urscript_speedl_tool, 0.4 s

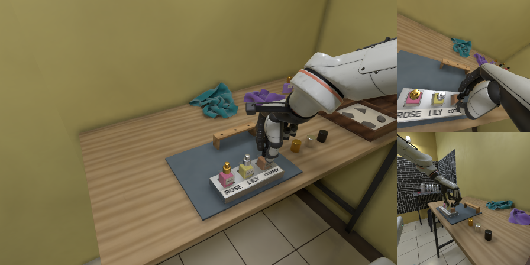R 179 422 500, -1 100 0, 0 0 100, 26, tips 21 43 176, 34 90 178, 9 90 177, -14 57 94, -30 55 85. Camera 513, -2 58 82, 100 3 0

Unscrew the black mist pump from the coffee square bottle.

speedl(in_tool([0.001, 0.000, -0.001, 0.01, 0.00, 0.65]), a=5)
rq_move(205)
set_thumb([0.000, 0.000, 0.000])
set_index([0.000, 0.000, 0.000])
set_middle([0.000, 0.000, 0.000])
set_ring([0.000, 0.000, 0.000])
set_little([0.000, 0.000, 0.000])
